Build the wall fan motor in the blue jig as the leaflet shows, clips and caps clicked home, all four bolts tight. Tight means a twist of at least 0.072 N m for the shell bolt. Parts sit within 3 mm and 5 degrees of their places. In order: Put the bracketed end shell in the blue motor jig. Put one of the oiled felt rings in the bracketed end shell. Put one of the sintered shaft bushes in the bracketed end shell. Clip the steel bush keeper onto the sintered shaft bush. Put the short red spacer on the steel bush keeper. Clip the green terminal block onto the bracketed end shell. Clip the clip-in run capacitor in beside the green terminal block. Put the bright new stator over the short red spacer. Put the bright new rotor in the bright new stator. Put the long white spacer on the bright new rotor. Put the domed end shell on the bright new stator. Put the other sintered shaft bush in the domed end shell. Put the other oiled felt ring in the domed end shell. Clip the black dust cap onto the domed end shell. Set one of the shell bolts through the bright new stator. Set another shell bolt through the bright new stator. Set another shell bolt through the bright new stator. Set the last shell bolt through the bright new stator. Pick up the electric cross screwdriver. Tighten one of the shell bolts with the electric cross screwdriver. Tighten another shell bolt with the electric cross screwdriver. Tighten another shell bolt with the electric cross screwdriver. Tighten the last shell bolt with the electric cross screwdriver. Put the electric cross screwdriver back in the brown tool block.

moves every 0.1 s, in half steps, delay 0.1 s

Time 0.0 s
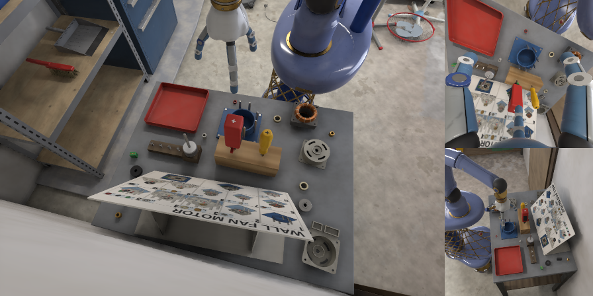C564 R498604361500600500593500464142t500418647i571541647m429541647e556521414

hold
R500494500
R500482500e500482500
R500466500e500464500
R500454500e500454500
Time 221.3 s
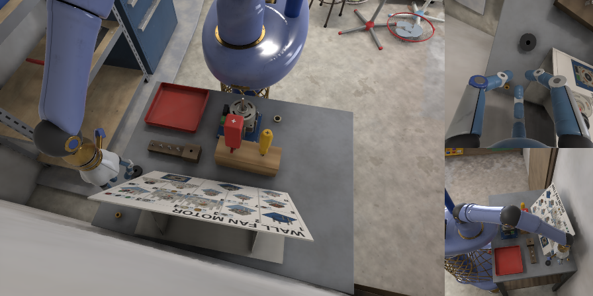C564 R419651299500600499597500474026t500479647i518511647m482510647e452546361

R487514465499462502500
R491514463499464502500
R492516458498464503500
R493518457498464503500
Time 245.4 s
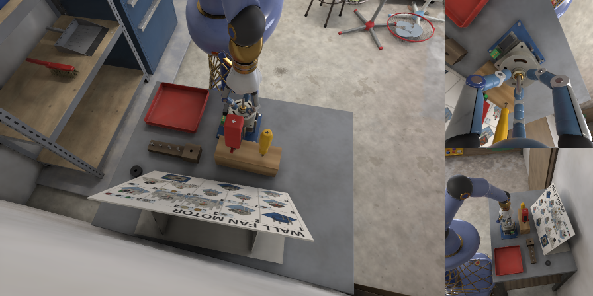C564 R508637355501600499599500514032t500476647i521512646m480512647e484512403

R500500500
hold
hold
hold
R486502496t500495500i505503500m495503500
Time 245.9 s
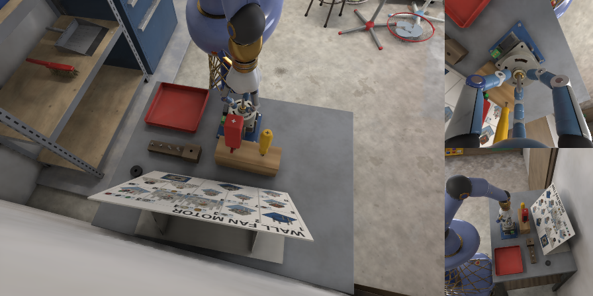C564 R507637355501600499599500514032t500476647i521512646m480512647e483512403

R469504492501504498500t500492500i507504500m493504500
R444506487501508498500
R423510483500510500500
R407512477500514500500
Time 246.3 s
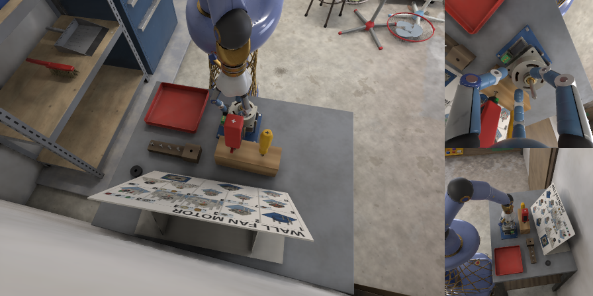C564 R499638353501600500599499511046t500469647i527515646m473515647e480513403

R401514475500518500500
R399514472500520500500
R398512469499522502500
R399512467499524502500
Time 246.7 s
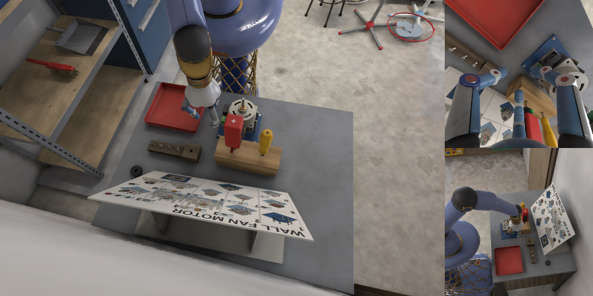C564 R479641347502600500600498498048t500468647i528516646m473516647e470516401

R402514464500524500500
R403514458502524501500
R407514453501524503500
R410514448499524502500
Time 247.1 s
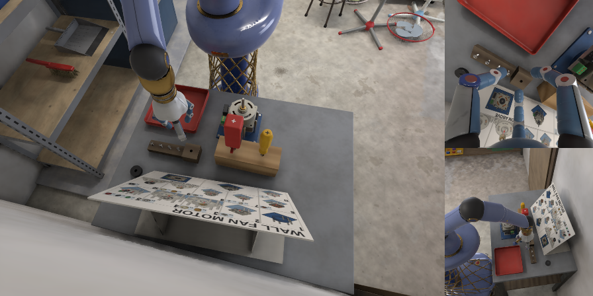C564 R456644337501600501598499478048t500468647i528516646m473516647e459525397

R411514446499524502500
R414514441499522502500
R418518439499520502500
R419526437499518502500
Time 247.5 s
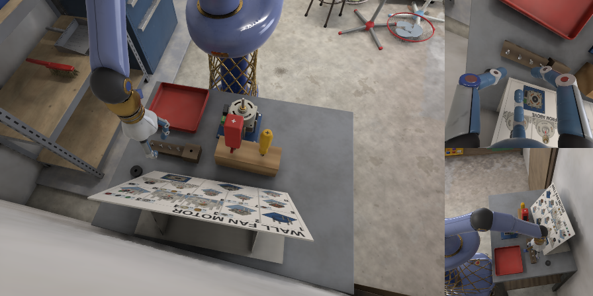C564 R439647327501600501593499465048t500468647i528516646m473516647e454534392

R423536439499516502500
R438548452499512502500
R457558464
R477550480497502501500
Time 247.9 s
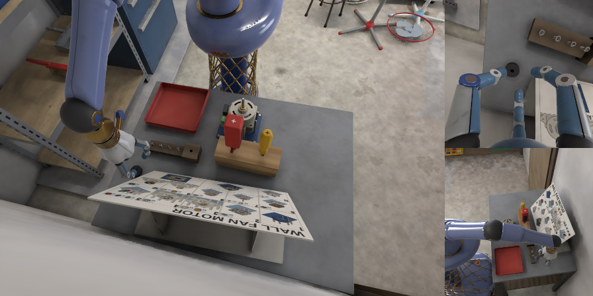C564 R425655316501600501589499455048t500468647i528516646m473516647e448553384

R492536490
R501518496
hold
R503502499499500502500
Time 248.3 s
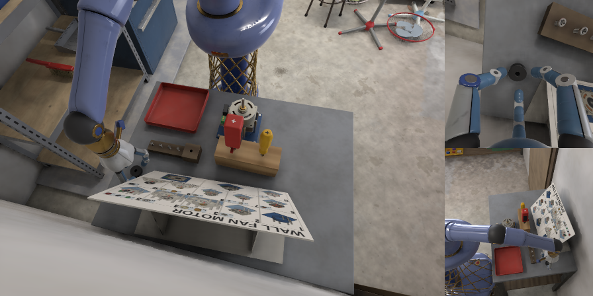C564 R423662314501600500589499455048t500468647i528516646m473516647e447562382

hold
R500500500
hold
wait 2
R499508502
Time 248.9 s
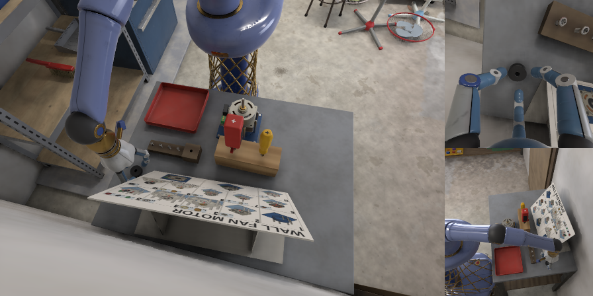C564 R423662314501600500589499455048t500468647i528516646m473516647e447562382

R498518503
R496522502
R499518502
R500510500
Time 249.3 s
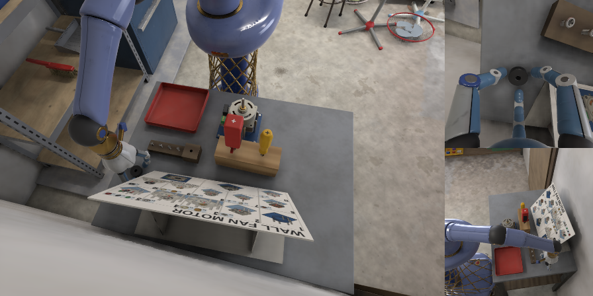C564 R422666315501600500589499455048t500468647i528516646m473516647e447563382

hold
hold
Rt500503500i498499500m503499500
Rt500505500i496498500m504497500
Rt500505500m504497500
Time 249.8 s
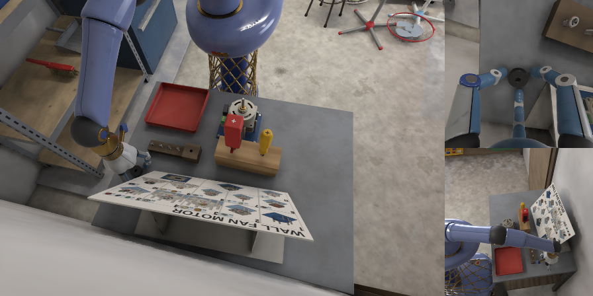C564 R422667314501600500589499455045t500470647i527515646m474515647e447564381

Rt500505500i496498500m504497500
Rt500505500i496498500m505498500
Rt500505500i496498500m505498500
Rt500503500i499499500m505498500
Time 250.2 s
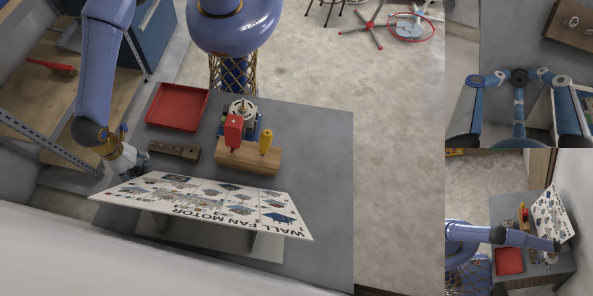C564 R422667314501600500589499455034t500476647i522513647m479512647e447564381

Rt500503499i497498499m503498499
Rt500505498i494496497m505496497
Rt500504498m504497497
Rt500503498i496497498
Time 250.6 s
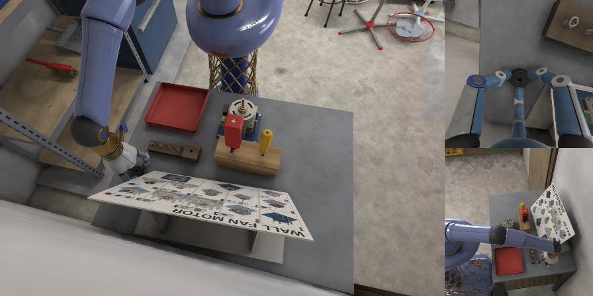C564 R422666314501600500589499455032t500477647i522513646m480512647e447564381

Rm503498499
Ri497498499
hold
R500490500
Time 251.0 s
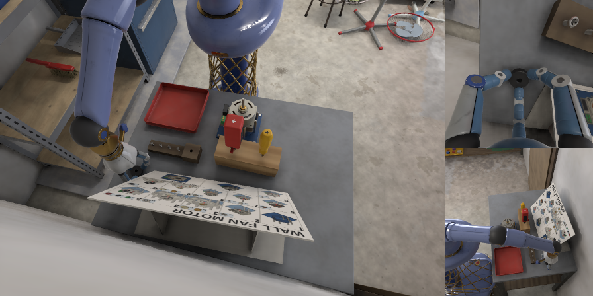C564 R422667314501600500589499455032t500476646i522513646m480512647e447564381

R500480500
R500478500
R500482500t500504499i496497499m504497498
R500490500
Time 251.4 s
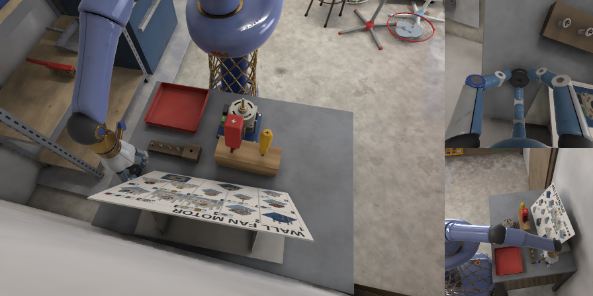C564 R422663314501600500589499455032t500476646i522513646m480512647e447562382

R500494500
hold
Ri495497498
hold
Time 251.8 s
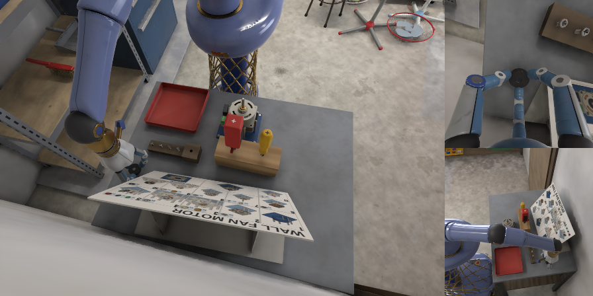C564 R422662314501600500589499455032t500476647i522513647m480512646e447561382

Ri495496498
hold
hold
R512482510500498500500
R529464524500494500500
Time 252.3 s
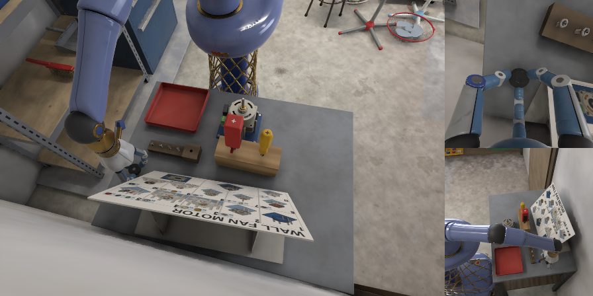C564 R423662315501600500589499455032t500476647i522512646m480511646e447559383

R553452543500490500500
R570450554500486500500
R582450561500482500500
R587452565501480498500
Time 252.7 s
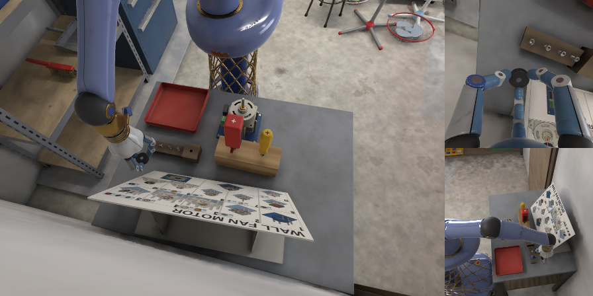C564 R432654322500600499592500461032t500476647i522512646m480511646e450544387

R588454563503478499500
R590454560503476499500
R595454556502474497500
R594454553502474497500
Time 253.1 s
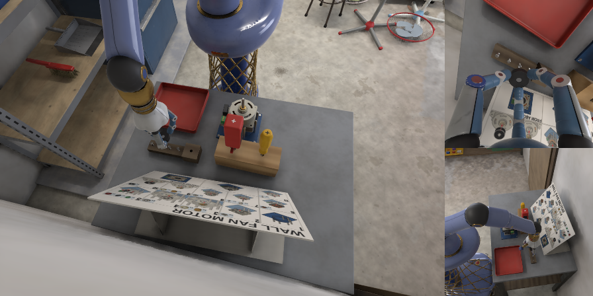C564 R451644335500600499597500475032t500476647i522512646m480511646e458526396

R596454547501474498500
R601456540501474498500
R604456535501476498500
R603456532501478498500
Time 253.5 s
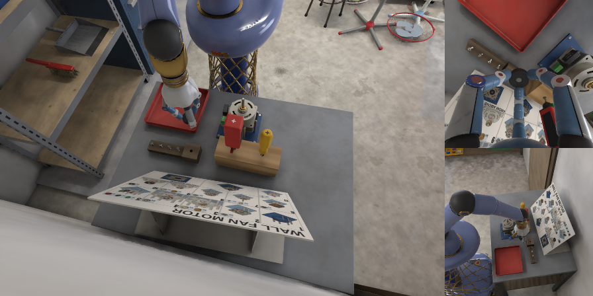C564 R473633346501600499600499496032t500476647i522512646m480511646e470513406

R607456527501478498500
R608458526501480498500
R604470523501484498500
R595482522501488498500
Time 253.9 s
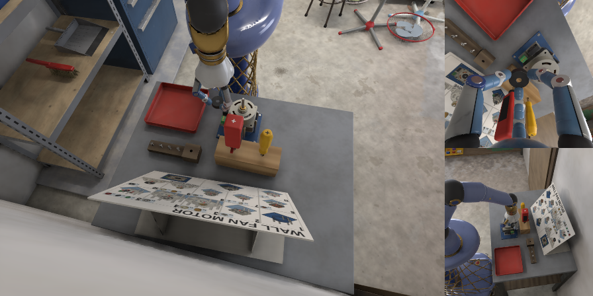C564 R495624351501600498599499511032t500476647i522512646m480511646e479507412

R567502515
R536516507
R513516502t500505498m503496499
R503508502
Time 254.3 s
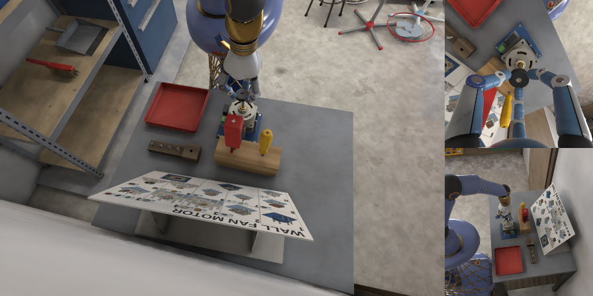C564 R508625354501600499599499514032t500476647i522512646m480511646e483508410

hold
hold
hold
R500500500502498501500
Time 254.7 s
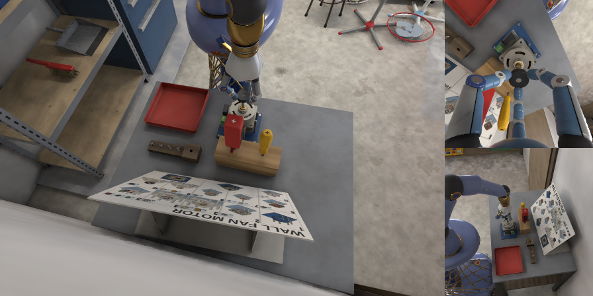C564 R508626354502600499599498514032t500476646i521512646m479511647e482508410

R499504502502498504500
R499512502i496496498m505497498
R502520501502500501500
R502532501
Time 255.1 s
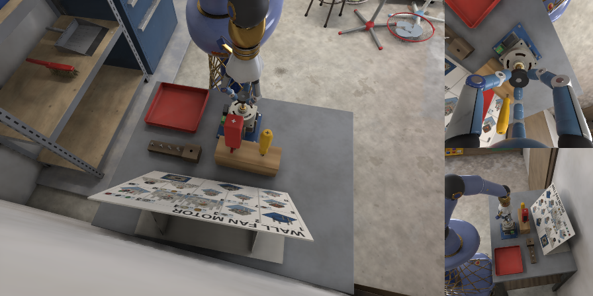C564 R508627355500600500599500515032t500476646i521512646m479511647e483509409

R500542500
R500540500
R499534502
R499524502
